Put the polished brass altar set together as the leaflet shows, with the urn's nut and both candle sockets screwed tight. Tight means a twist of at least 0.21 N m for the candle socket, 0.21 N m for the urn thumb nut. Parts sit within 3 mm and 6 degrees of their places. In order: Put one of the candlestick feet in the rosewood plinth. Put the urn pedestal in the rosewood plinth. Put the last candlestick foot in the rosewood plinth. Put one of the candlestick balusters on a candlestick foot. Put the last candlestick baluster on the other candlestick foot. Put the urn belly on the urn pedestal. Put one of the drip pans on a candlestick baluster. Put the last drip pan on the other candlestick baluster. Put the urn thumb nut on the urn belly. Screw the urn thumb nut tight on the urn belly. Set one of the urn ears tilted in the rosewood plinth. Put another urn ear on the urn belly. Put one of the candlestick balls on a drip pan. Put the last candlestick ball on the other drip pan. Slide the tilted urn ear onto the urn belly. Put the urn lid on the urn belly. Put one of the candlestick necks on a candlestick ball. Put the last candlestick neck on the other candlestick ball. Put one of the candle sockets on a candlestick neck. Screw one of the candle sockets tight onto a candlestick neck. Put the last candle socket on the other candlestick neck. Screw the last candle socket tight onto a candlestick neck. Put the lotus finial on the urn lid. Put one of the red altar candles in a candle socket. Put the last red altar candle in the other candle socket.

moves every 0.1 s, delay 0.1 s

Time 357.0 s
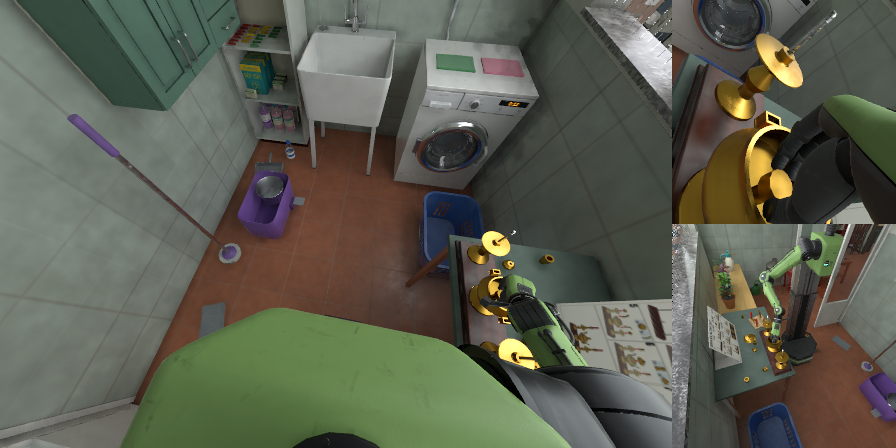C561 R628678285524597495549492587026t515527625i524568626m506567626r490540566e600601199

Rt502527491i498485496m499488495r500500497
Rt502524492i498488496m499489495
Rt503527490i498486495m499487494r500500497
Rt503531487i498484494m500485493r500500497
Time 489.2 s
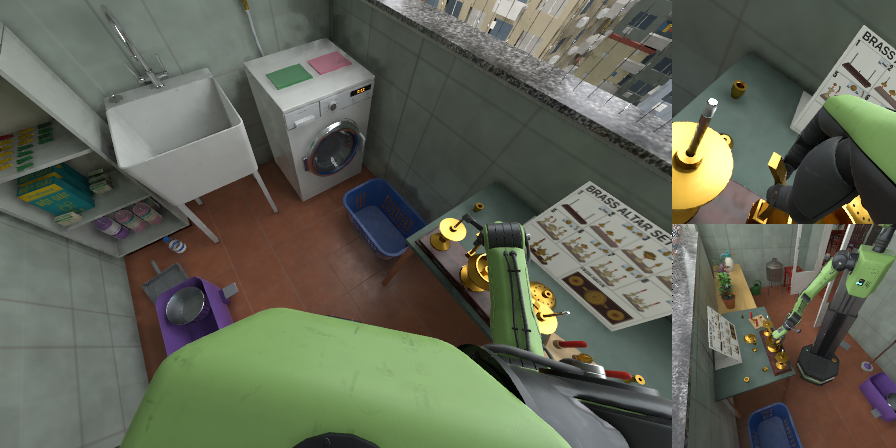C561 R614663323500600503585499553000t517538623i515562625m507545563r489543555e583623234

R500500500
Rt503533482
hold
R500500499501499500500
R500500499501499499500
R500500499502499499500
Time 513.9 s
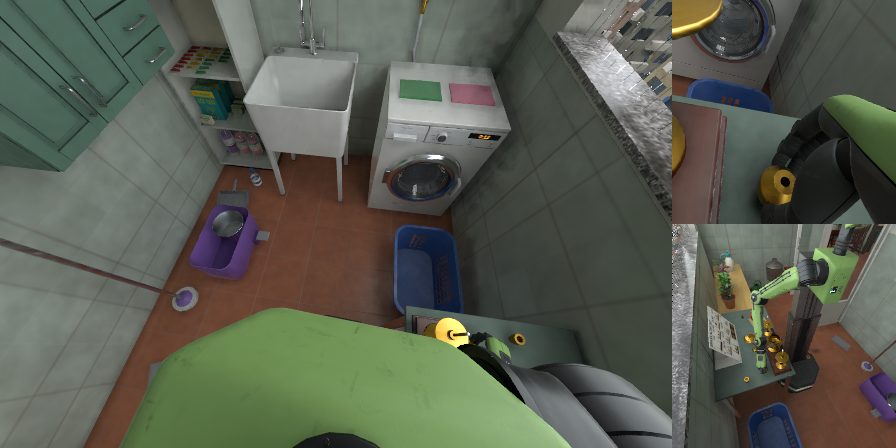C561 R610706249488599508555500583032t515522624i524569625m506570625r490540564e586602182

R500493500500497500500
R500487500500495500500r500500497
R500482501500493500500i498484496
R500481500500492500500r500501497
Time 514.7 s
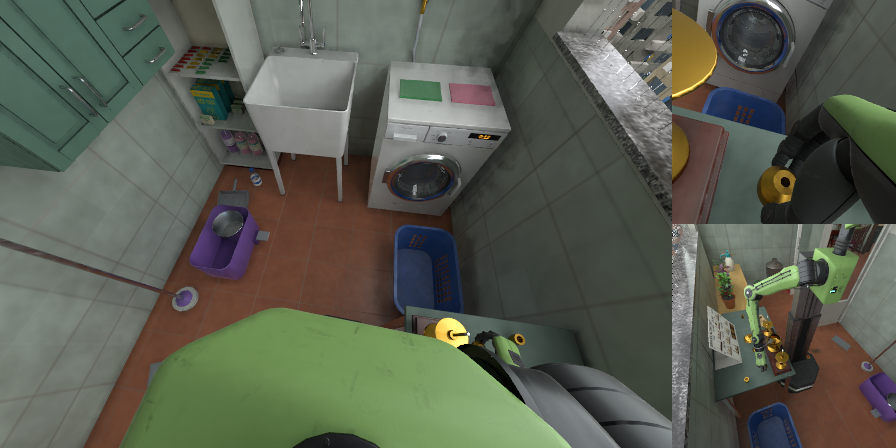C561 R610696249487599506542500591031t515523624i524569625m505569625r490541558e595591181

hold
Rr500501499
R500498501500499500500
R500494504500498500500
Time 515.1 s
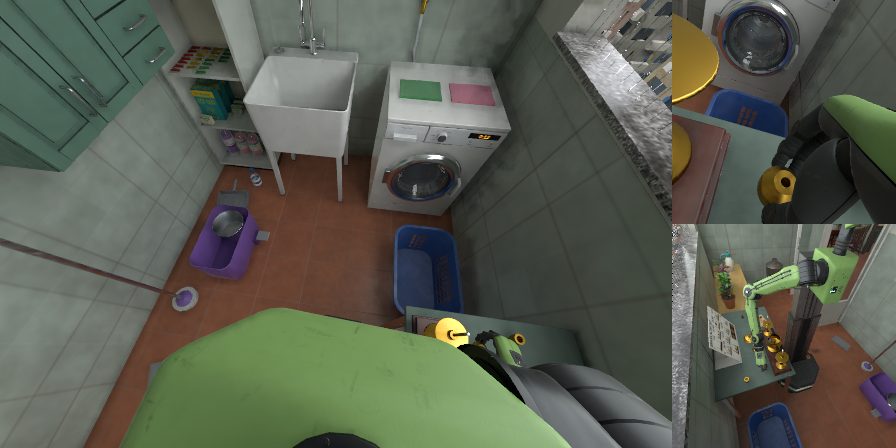C561 R610696249487599506541500591031t515523624i524569625m505569625r490542556e596590181

R501489507500496500500
R501486508500494500500
R501485508500493500500
R501490506
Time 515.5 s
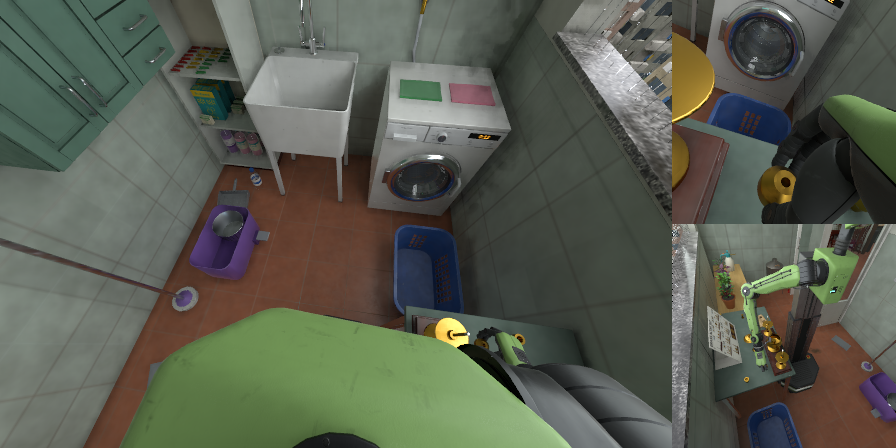C561 R610692251487599505536500593031t514523624i524569625m505569625r490543556e600586183

hold
hold
hold
hold
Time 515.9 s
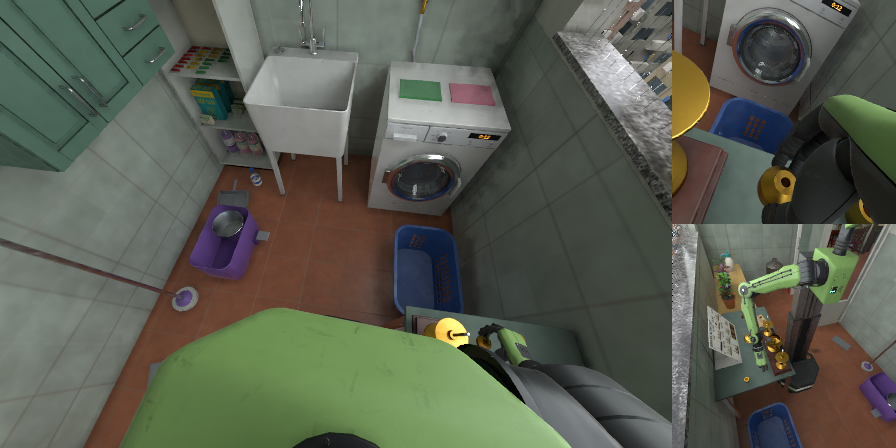C561 R611689252487599504532500595031t514523624i524569625m505569625r490543556e603584184

hold
B494500500
B484500500
B472500500
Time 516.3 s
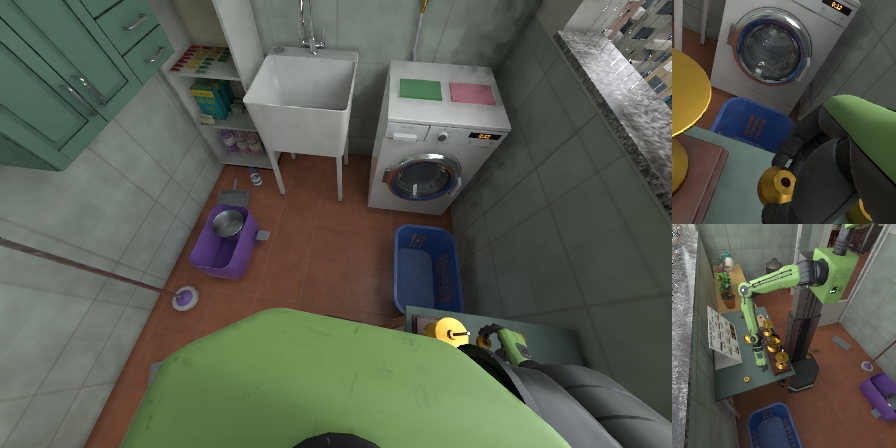C562 R611690252487599504532500595031t514523624i524569625m505569625r490543556e603584183

B461500499
B452500499
B444500499
B438500499
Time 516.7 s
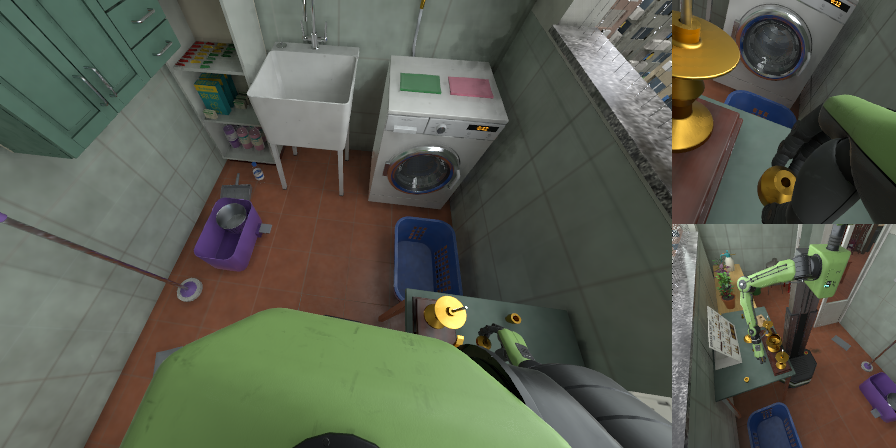C561 R611689252487599504532500595031t514523624i524569625m505569625r490543556e603584187

B433500499
B431500499
B431500499
B434500499
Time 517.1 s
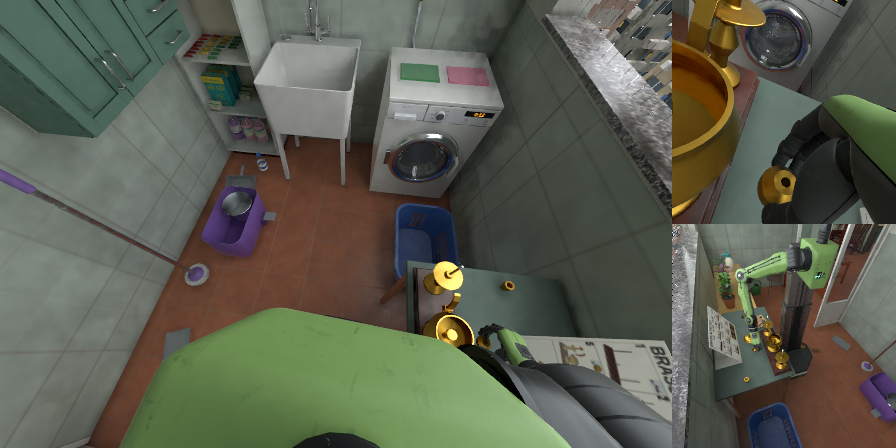C561 R611689252487599504532500595031t514523624i524569625m505569625r490543556e603584188

B438500499
B444500499
B452500499
B461500499
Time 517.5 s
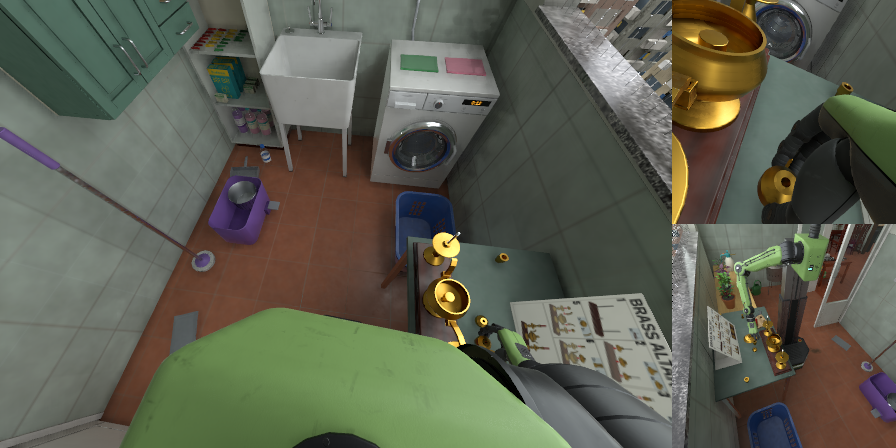C561 R611690253487599505532500595031t514523624i524569625m505569625r490543556e603584187

B472500499
B484500500
B494500497
B500500484
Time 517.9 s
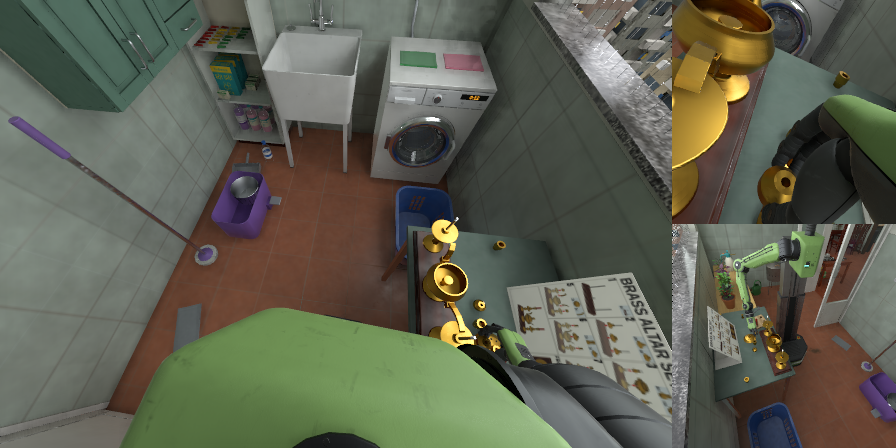C561 R611689253487599505532500595031t514523624i524569625m505569625r490543556e603584185

B501500467
R500500498 B501500455
B500500457
B500500471
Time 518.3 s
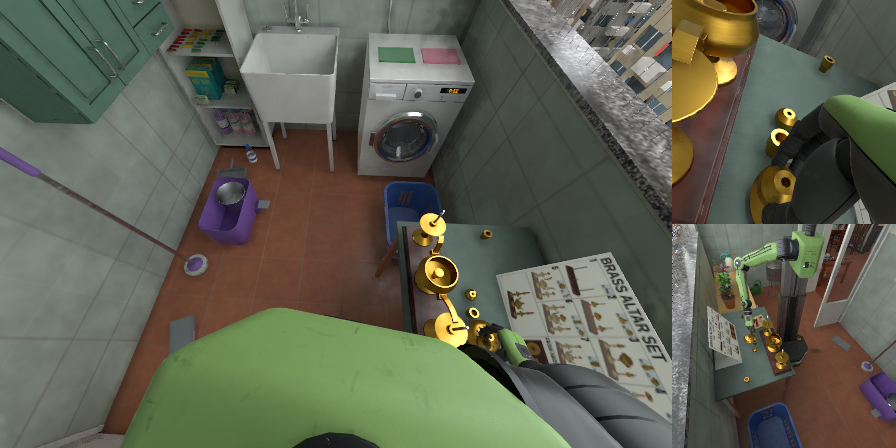C561 R611690252487599504532500595031t514523624i524569625m505569625r490543556e603584186

hold
R499499503
hold
hold
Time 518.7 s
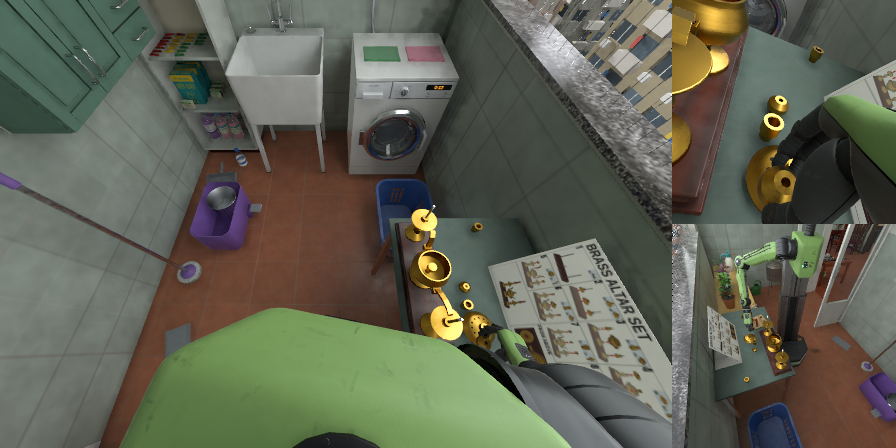C561 R611690252487599504532500595031t514523624i524569625m505569625r490543556e603584183

hold
hold
hold
hold
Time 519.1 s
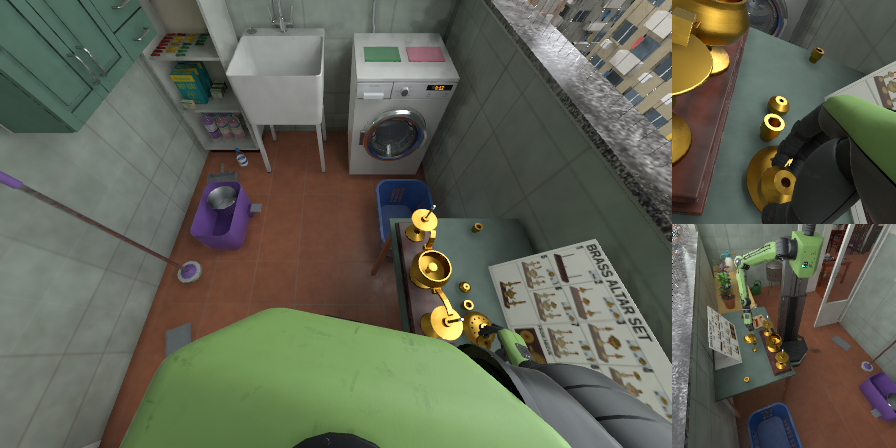C561 R611690252487599504532500595031t514523624i524569625m505569625r490543556e603584184

R500495502500497500500
R500491504500494499500
R498489514499498499500
R496488524498506498500
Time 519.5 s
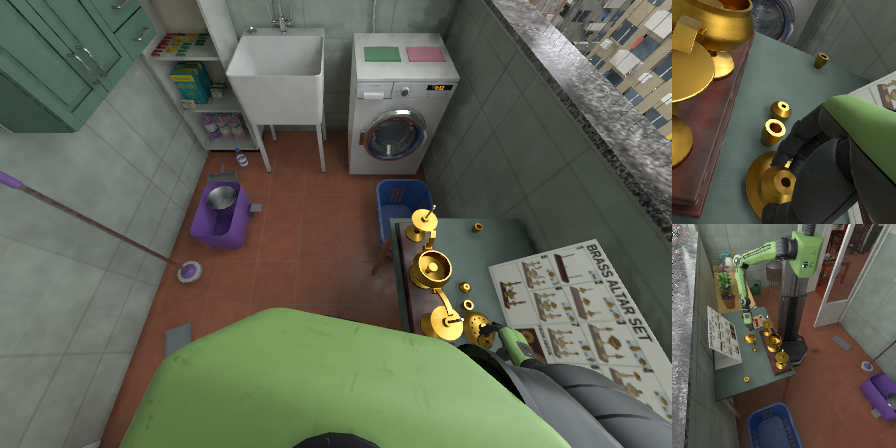C561 R611687254487599503528500596031t514523624i524569625m505569625r490543556e605582185

R495489528499512498500
R495492526500516498500
R495492526501518499500
R495491527501518499500
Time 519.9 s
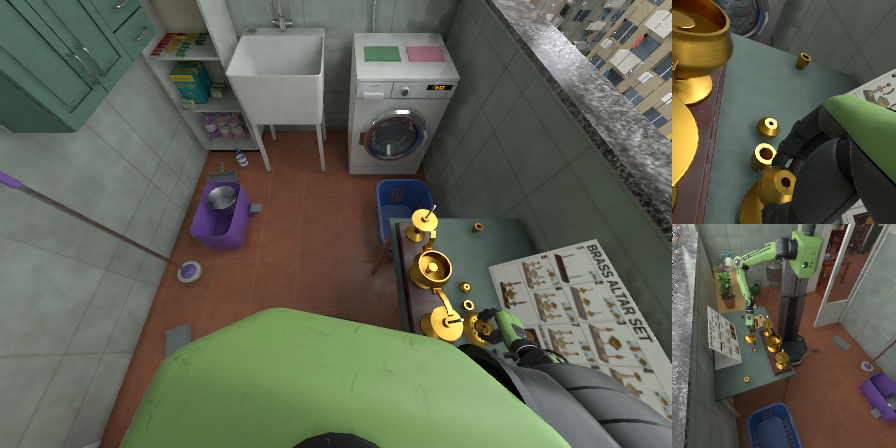C561 R609683264490599504545501589031t514523624i524569625m505569625r490543556e605584187

R494490530502517499500
R493488534503517499500
R492485541504516499500
R492483546504515499500
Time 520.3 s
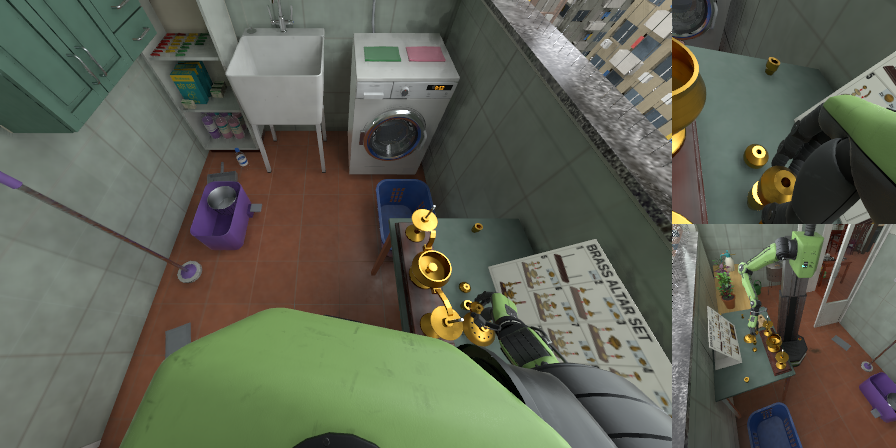C561 R607679278493599509566498575031t514523624i524569625m505569625r490543556e599594188

R492482548503513499500
R491481548502510499500
R489479547501506500500
R488477546500504500500t504531490i498483495m501486495
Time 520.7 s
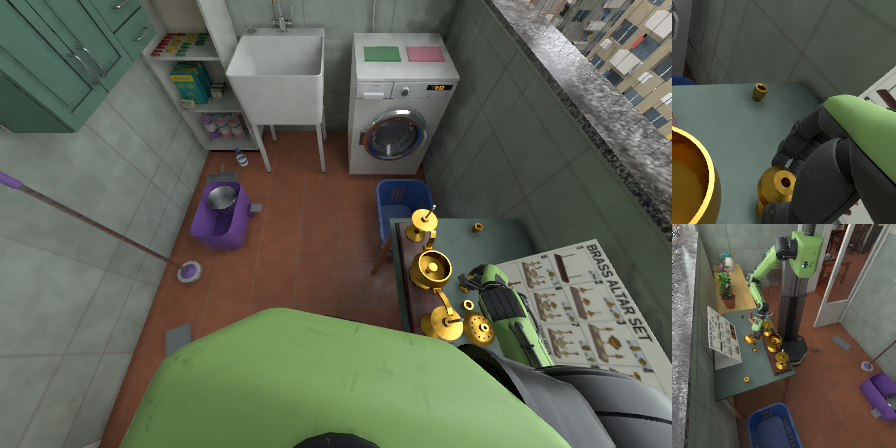C561 R603671298496599514578494563031t514523624i524569625m505569625r490543556e588612199

R486475545
R485474543500499501500
R483473541500497501500
R482472540501496501500
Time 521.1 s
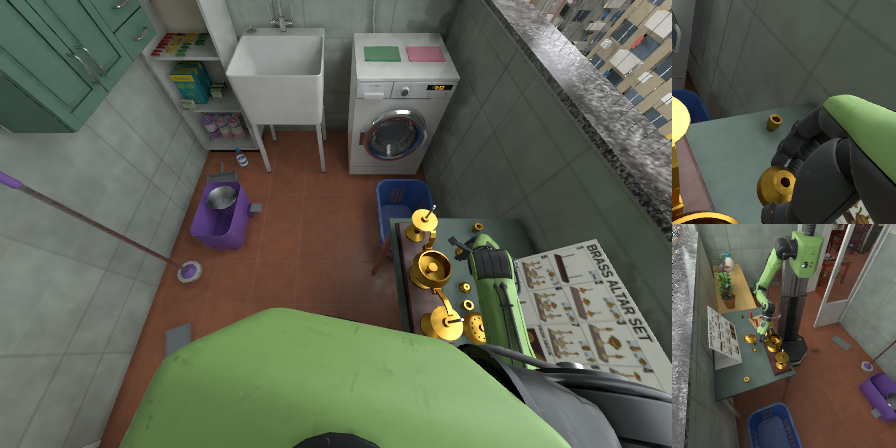C561 R597661316495599514579495562031t515523624i524569625m506570625r490543556e579623217

R481472539501495502500
R480472539501494502500
R479472540500492501500
R479474539498490501500
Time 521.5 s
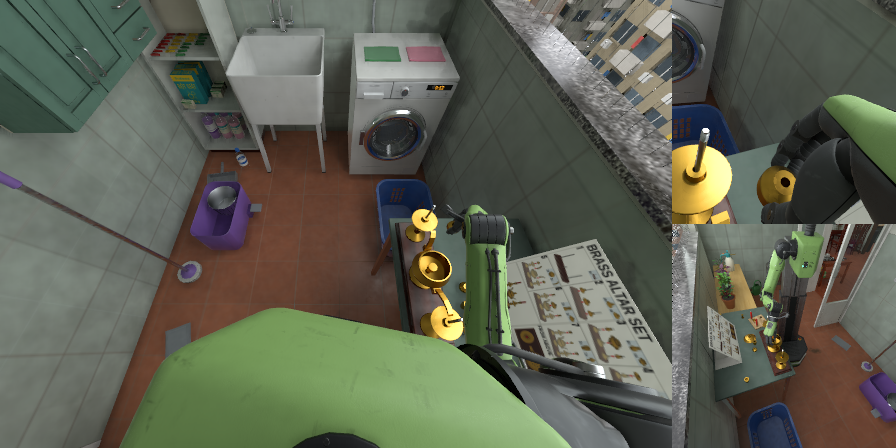C561 R589649333492599514574496567031t515523624i524569625m507570625r490543556e572628236

R479479537497489500500
R481485533497489500500
R485497525497491500500
R489506516498493500500
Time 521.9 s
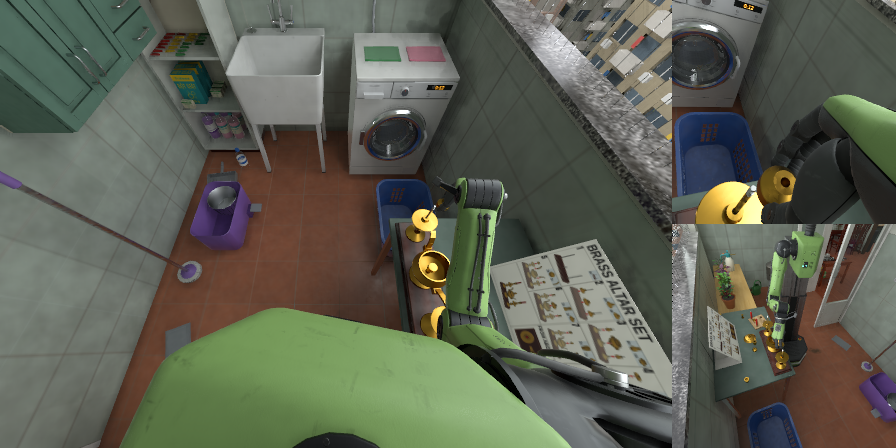C561 R581642347490599509562500578031t515523624i524569625m507570625r490543556e565627255

R494507507499496500500
R498502502
hold
hold
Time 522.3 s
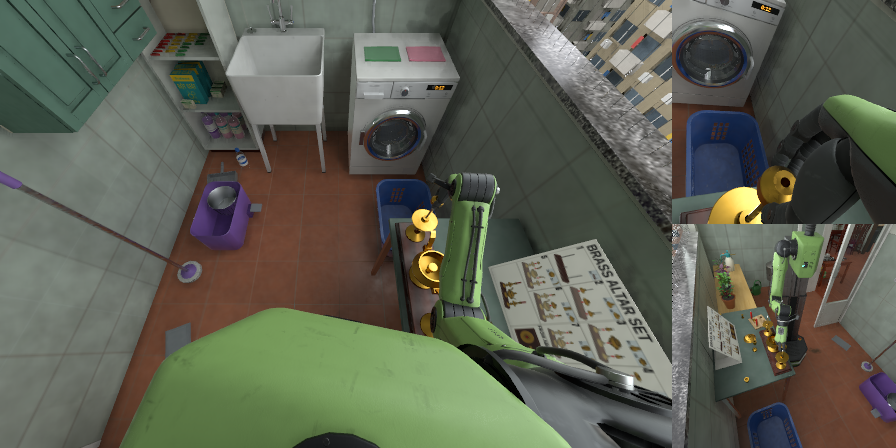C561 R579644350489599506558501581031t515523624i524569625m507570625r490543556e562626260

R501502499
R501505499499500500500
R501506499
R500505500
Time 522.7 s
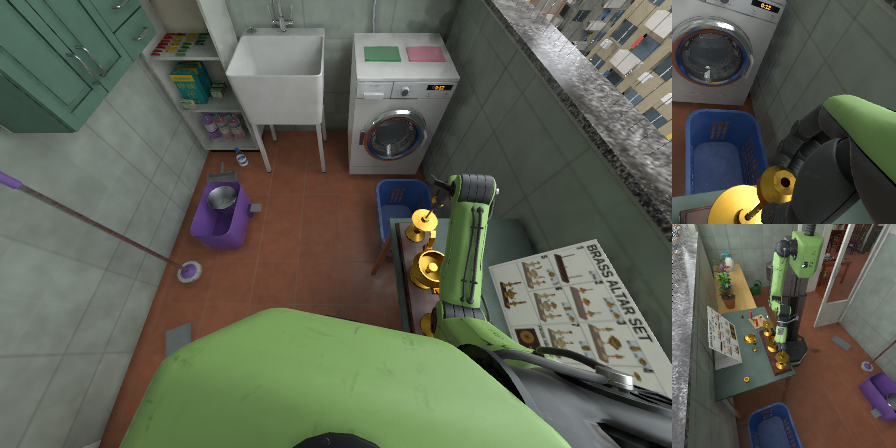C561 R580646350489599505559502581031t515523624i524569625m507570625r490543556e562626259

R500504500
R500504500
R500505499500499500500
R500506499
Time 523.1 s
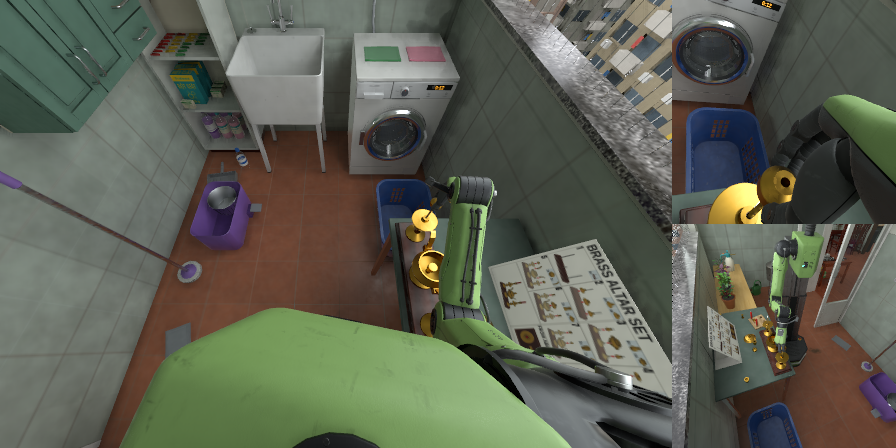C561 R580648350489599505558502581031t515523624i524569625m507570625r490543556e562626259

hold
hold
R500499500500500500500
Rt505531490i497483495
R500500500
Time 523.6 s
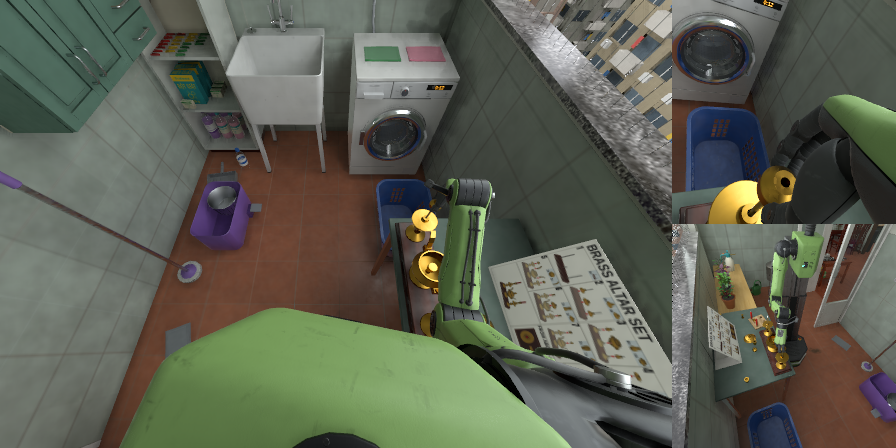C561 R580649350490599505558502581031t515523624i524569625m507570625r490543556e561627258

R500506500
R500513500500499500500
R499520500
R499524500500499500500
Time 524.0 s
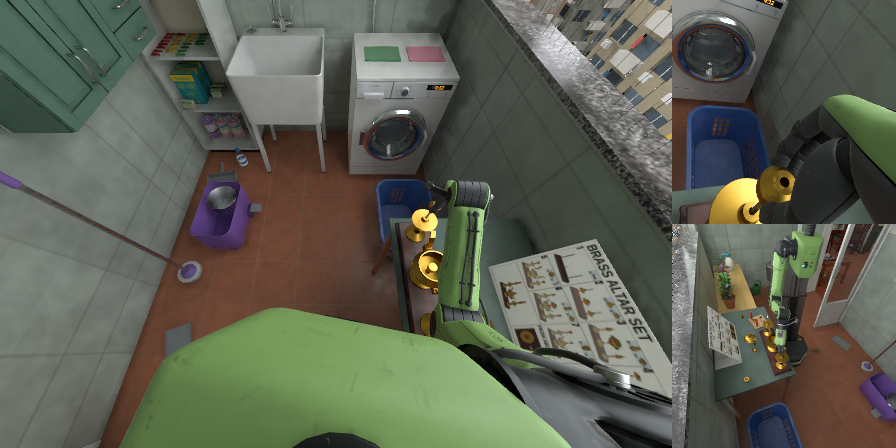C561 R580652350490599505558502582031t517522624i523569625m506569625r490543556e561627258

R500525499500499500500
R500524499500499500500
R499519500500499500500
R499514500500499500500t501524493i498487496m500490496
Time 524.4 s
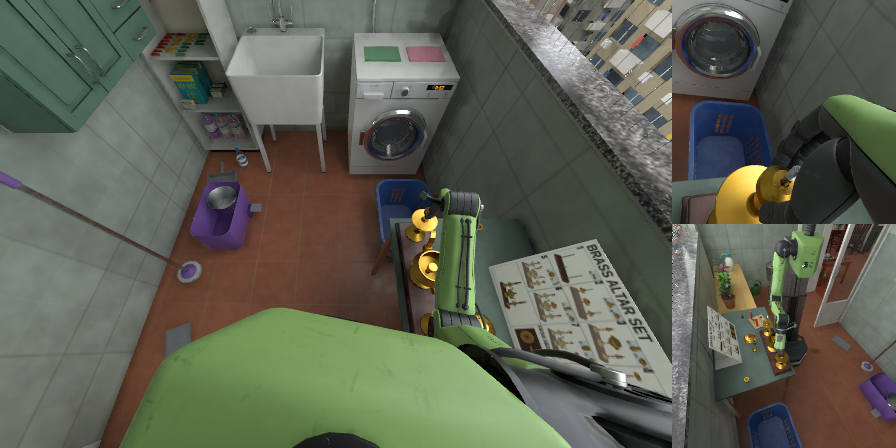C561 R580662350489599505556502583031t517522624i523569625m506569625r490543556e560628255

R499507500t500508498i499496499m500496499
R500503500t500499500i500501500m500501500
Rt500498500i500502500m500502500
Rt501497500i500503500m500503500
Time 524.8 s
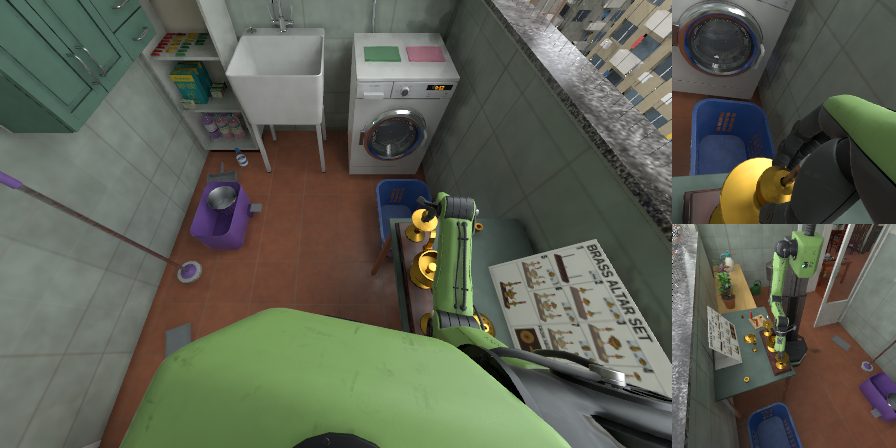C561 R580666350489599505555502583034t516521624i523570626m506570625r490543556e559628255

Rt501497500i500504500m500504500
Rt500491500i500509500m500509500r500498504
Rt499494500m500507500r500497506
Rt498496500r500498508
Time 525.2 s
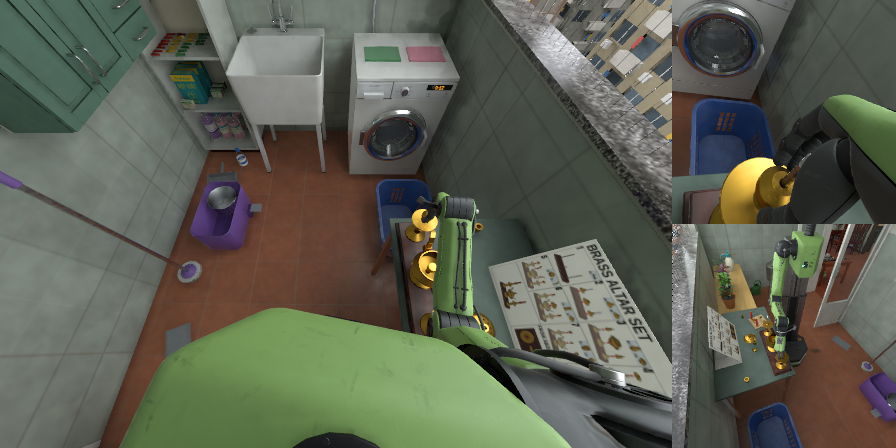C561 R580666350489599505556502583043t517517624i524575626m506575625r490542556e560628255

hold
R500497499r500500504
R500488499
R502480498500501500500m500501500r500500502
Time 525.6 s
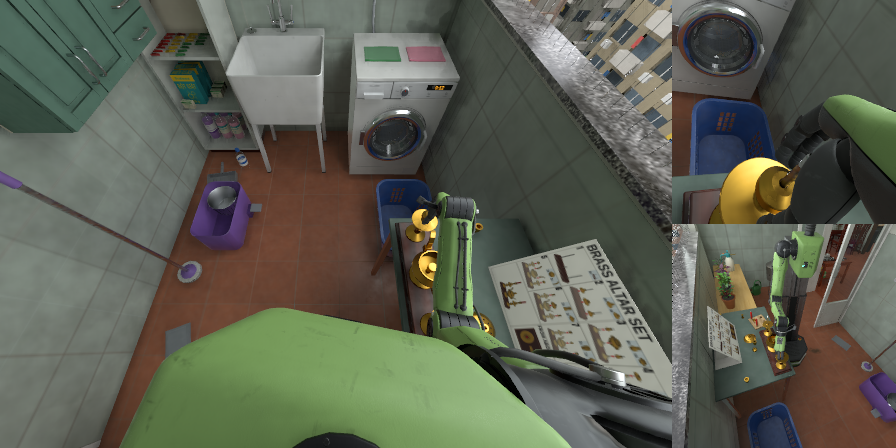C561 R580665350489599505556502583052t515513624i523580626m506580625r490540564e560628255

R509475493500503498500
R517478484499504497500
R524488473498507496500
R529499466498509496500
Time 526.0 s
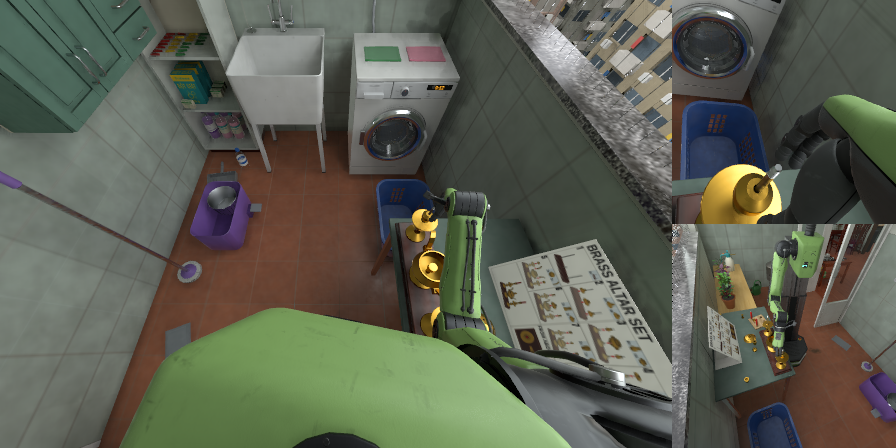C561 R584656346492600505559501581053t515513624i523580626m506581625r490540566e563628253

R530508462499510497500
R528515462500511498500
R526520462500512499500
R525523463501511500500
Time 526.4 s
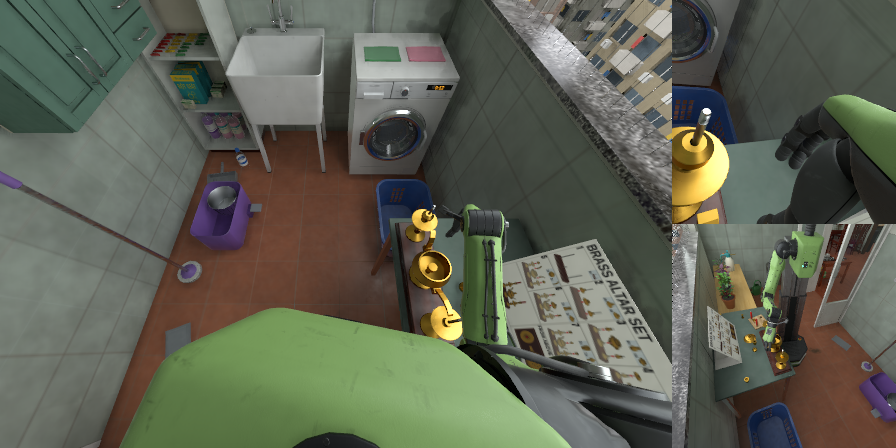C561 R595659331497600504570499572053t515513624i523580626m506581625r490540566e572627239

R525525463501511500500
R524527464502511501500
R523529465502510501500
R522530465502510502500
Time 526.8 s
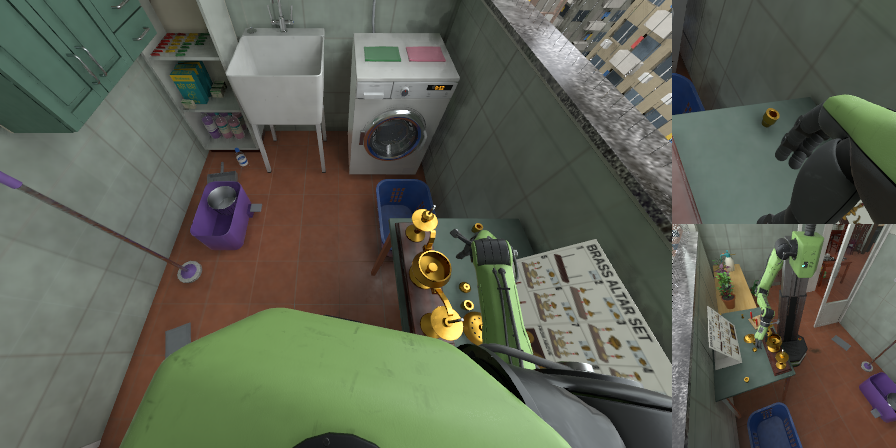C561 R606669316497600507580498559053t515513624i523580626m506581625r490540566e580624224

R521531467502509502500
R518532470502507502500
R515533474502504502500
R511530481502501502500
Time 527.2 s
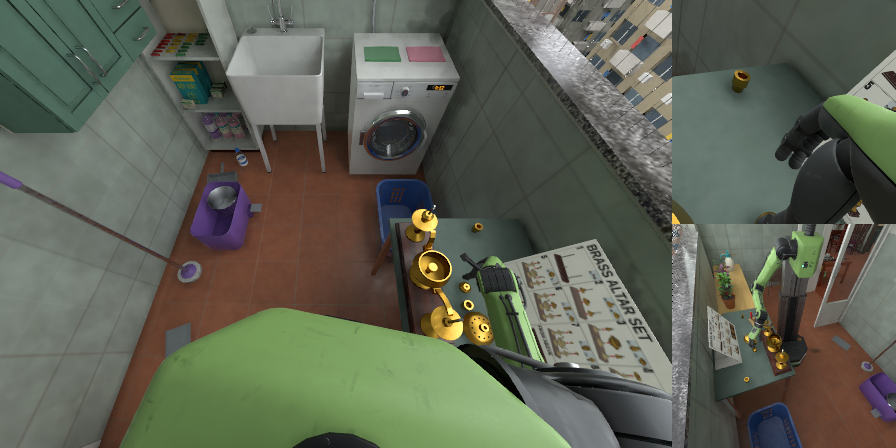C561 R614683303495599510587499549053t515513624i523580626m506581625r490540566e584620213

R507526488501499501500
R503520494501498501500
R501511498500498500500
hold
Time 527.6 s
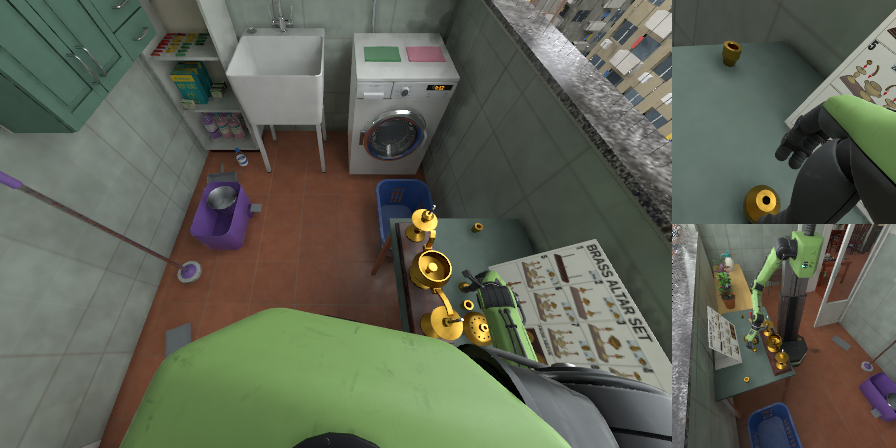C561 R617694297493599512587500549053t515513624i523580626m506581625r490540566e583620211

hold
R500507500500499500500
R500515500500497500500
R500520500500496500500
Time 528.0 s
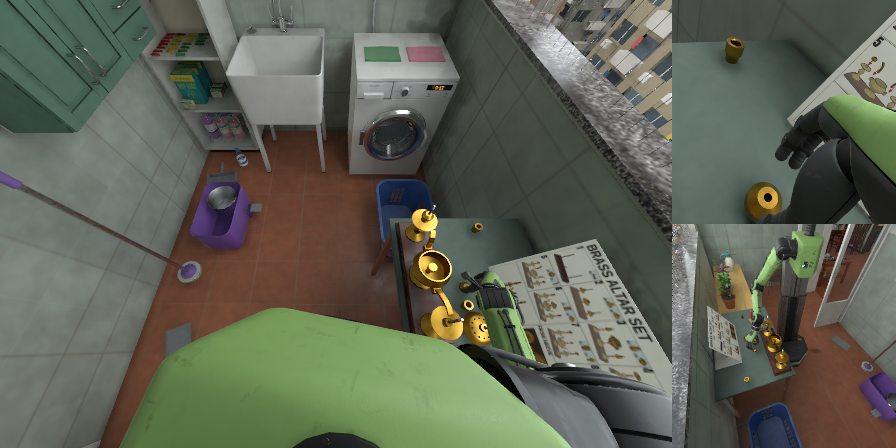C561 R617696297493599512586500551053t515513624i523580626m506581625r490540566e582620211

R500520500500496500500
R500517500500497500500
R500513500500498500500
R500507501
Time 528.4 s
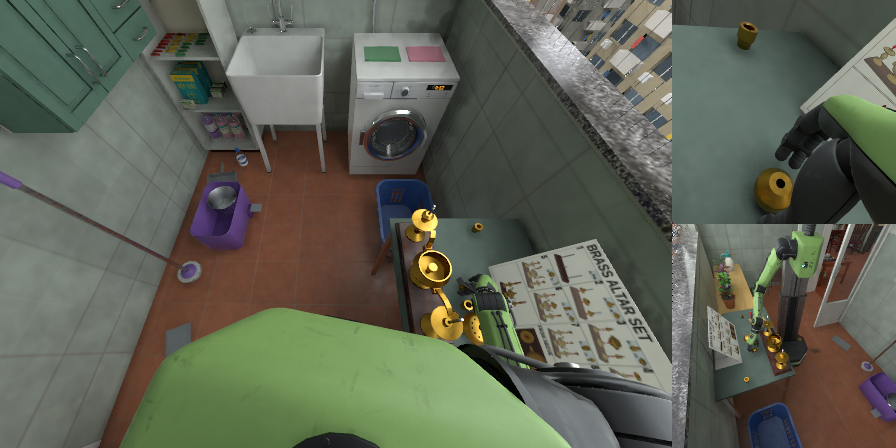C561 R617704296492599511583500555053t515513624i523580626m506581625r490540566e579623214

hold
hold
R501500499t500505500i500496500m500496500
Ri500495500m500495500
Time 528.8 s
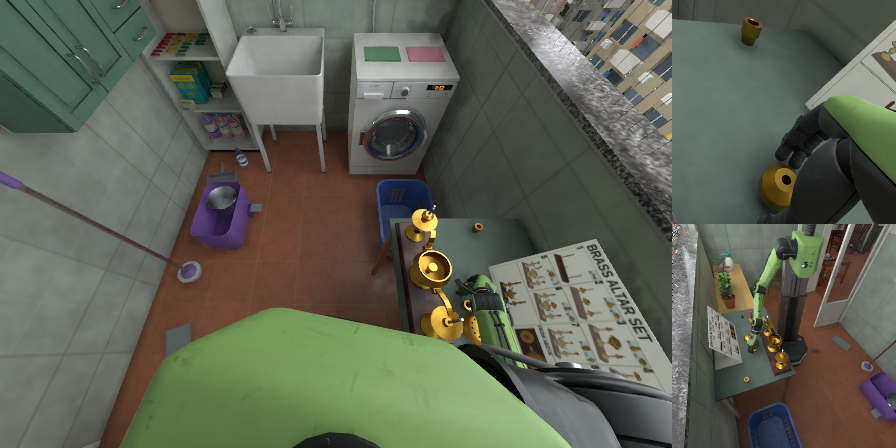C561 R617706297492599511583500556053t515513624i523580626m506581625r490540566e579623216

Rt500505500i500495500m500495500
Rt500504500i500495500m500495500
Rt500504500i500494500m500495500
Rt500504500i500494500m500495500
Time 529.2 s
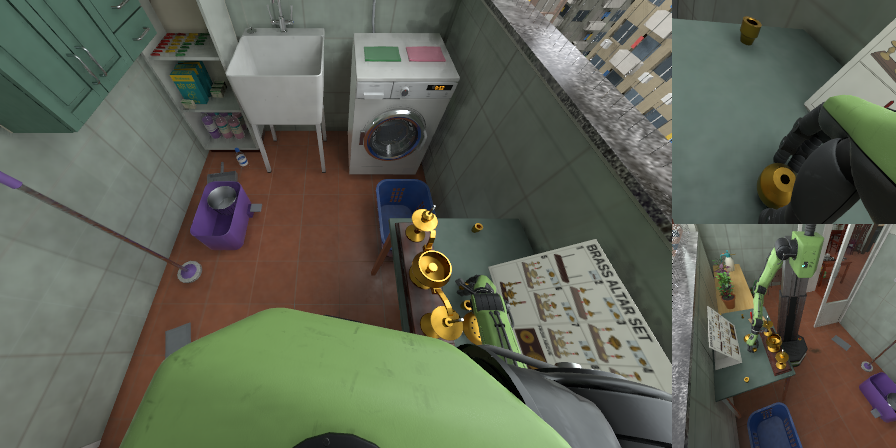C561 R617706297492599511583500556041t515519624i523574626m506574625r490540566e579623216

Rt500504500i500494500m500495500
Rt500499500i500499500m500495500
Rt500506499i500496499m500497499
R499500500t501519496i499491498m500493497r500500497
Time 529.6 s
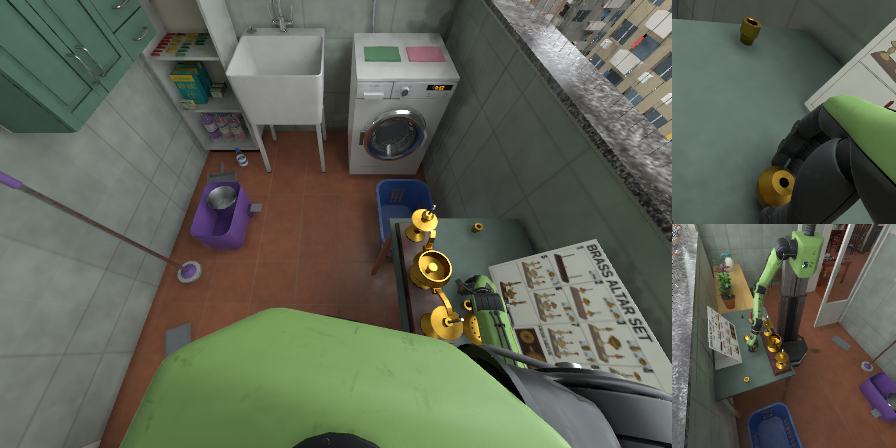C561 R617706297492599511583500556036t515519625i524570626m506570626r490540566e579623216

Rt503531491i498486496m499488495
Rt503532490i498485496m499487495r500500497
Rt503532489i498483495m499485494r500500497
Rt503531490r500500497
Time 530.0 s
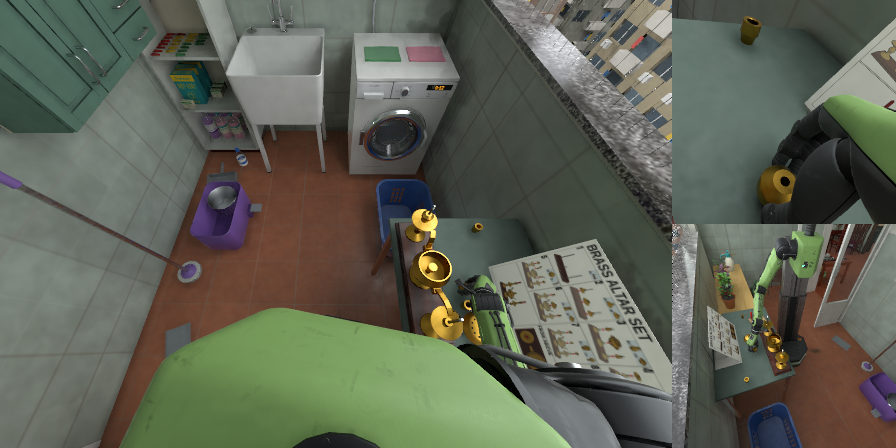C561 R617706297492599511583500556032t515523624i524569626m506570625r490540563e579623216

hold
Rr500501497
hold
R500499500
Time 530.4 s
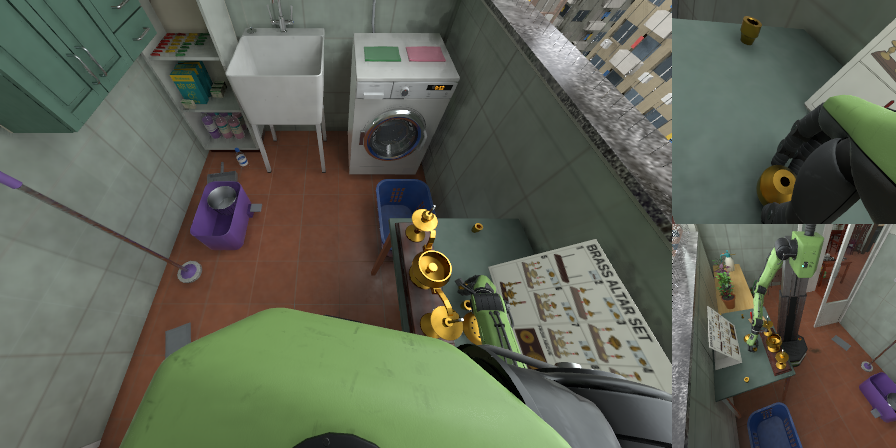C561 R617706297492599511583500556032t515523624i524569625m506570625r490541559e579623216

R500495500m500485495r500501498
R500489500500501500500
R500484500500502500500
R500481500500503500500r500501498
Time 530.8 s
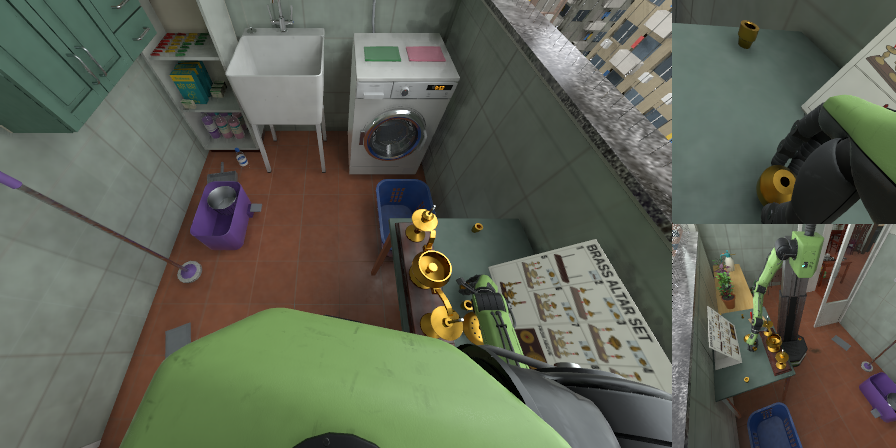C561 R617703296493599511584500555032t515522624i524569625m506570625r490542557e579623214

R499481500500504500500
R499483500500503500500
R500490501500502500500
R500496500
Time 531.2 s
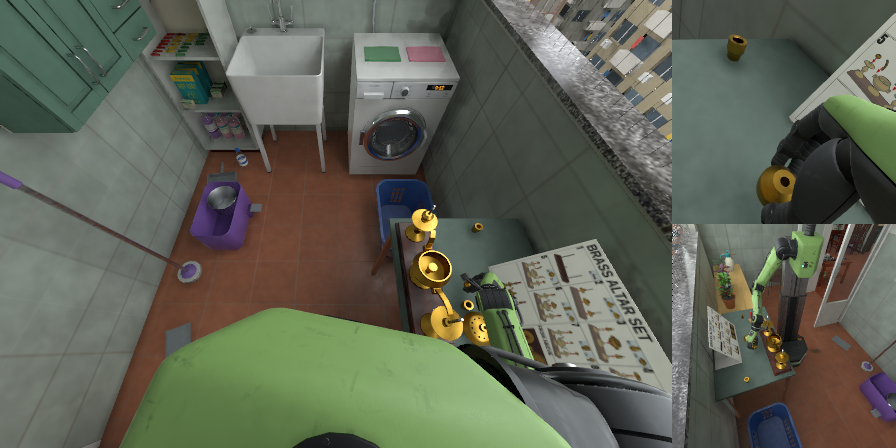C561 R617696297493599512586500551032t515522624i524569625m506570625r490543555e582621211

hold
hold
R498490501500502500500
R496479503500503500500
R491469507500503500500
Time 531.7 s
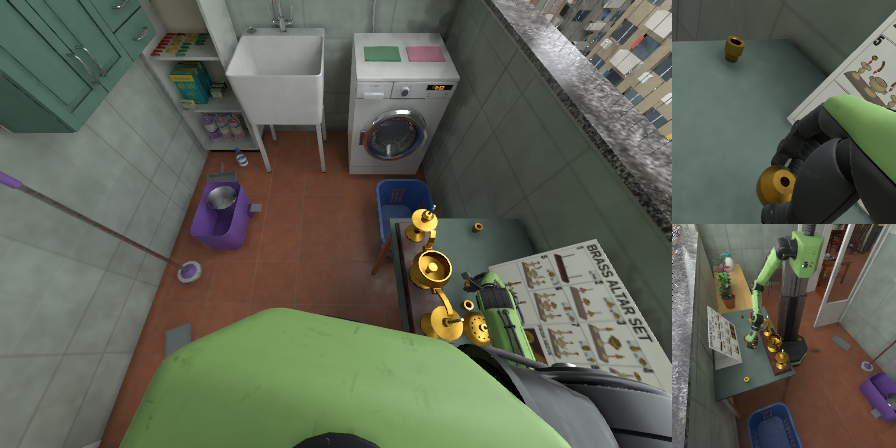C561 R617694297493599512587500550032t515522624i524569625m506570625r490543555e583620211

R485464511500502500500
R478461516
R474460519500499500500
R471461523500496500500
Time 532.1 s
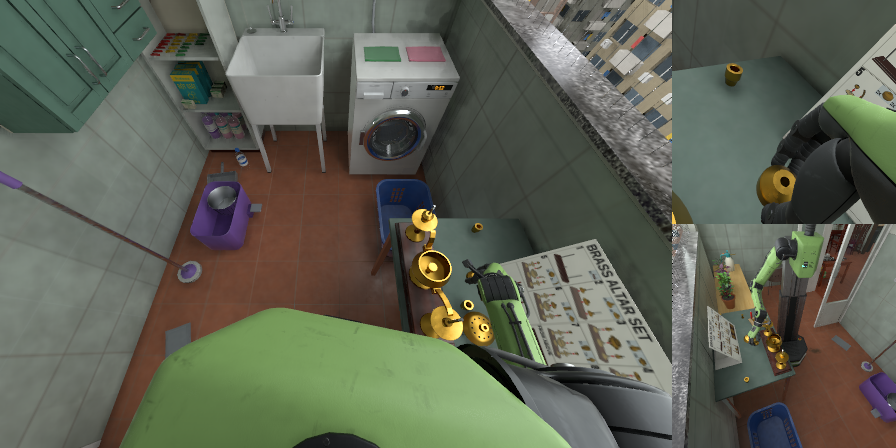C561 R612680301494599512588500547032t515522624i524569625m506570625r490543555e584619210

R470464526499494500500
R470467531499493501500
R471471535499491501500
R471474538499489501500t505531490i497482495
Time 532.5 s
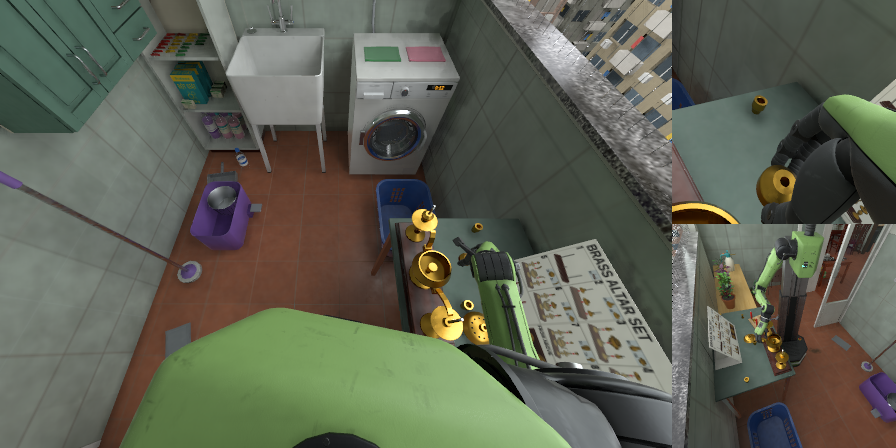C561 R600664312493599511585500553032t515522624i524569625m506570625r490543555e580623218

R470475539499487501500
R469474537500486501500
R469474535500485500500
R469474533500485500500
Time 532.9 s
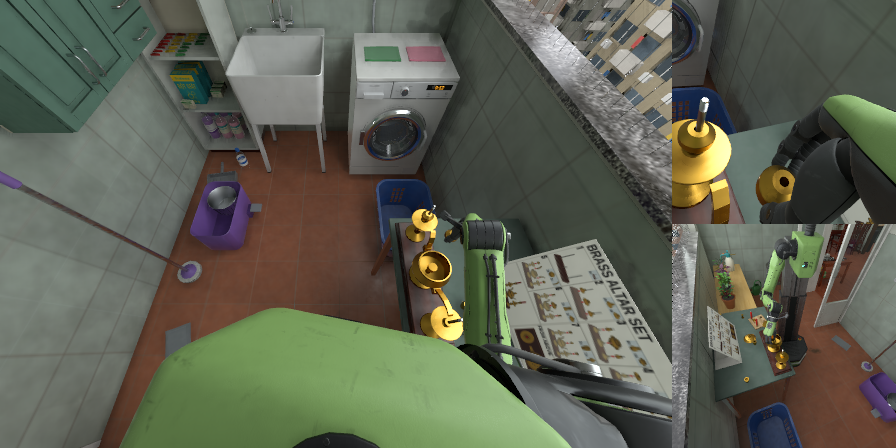C561 R588654327490599508574502567032t516522624i523569626m506569625r490543555e570629235

R469475532500485500500
R472479528500486500500
R477483522500489500500
R487490513500494500500
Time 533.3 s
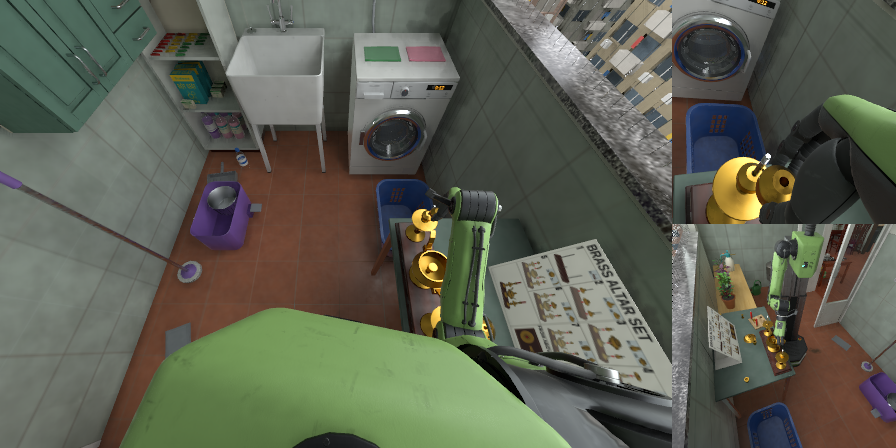C561 R576644340489599506558502581032t516522624i523569626m506569625r490543555e561629251

R495496505t502531490
hold
hold
B500500495
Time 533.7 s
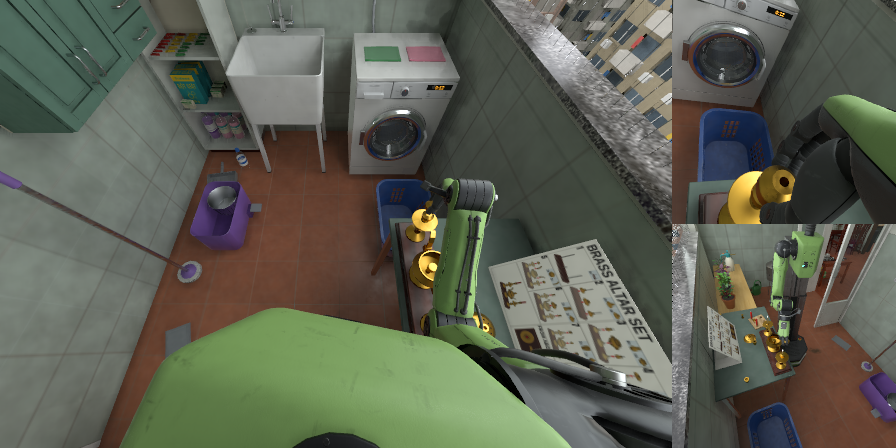C561 R572641343489599505554502584032t516522624i523569626m506569625r490543555e558628256

R499499500500500500500 B500500482
R500499499 B500500463
B500500447
R502500498 B500500440
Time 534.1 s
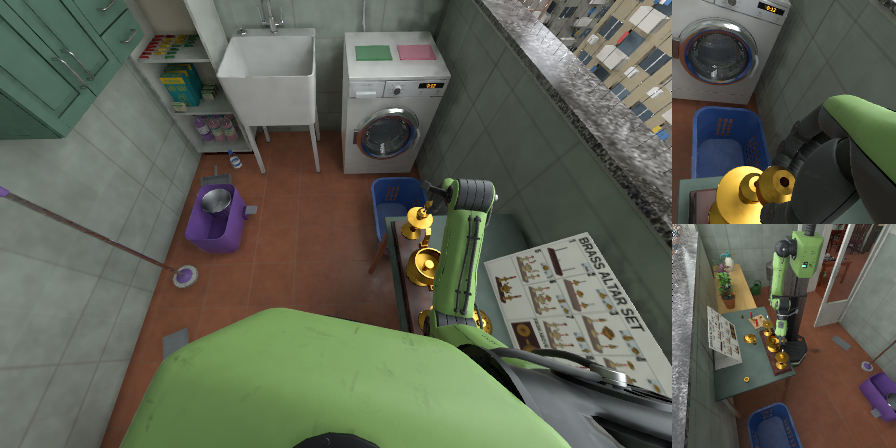C561 R573641343489599505554502584032t515522624i523569626m506569625r490543555e558628255

B500500441
B500500452
B500500468
R499499501 B499500488
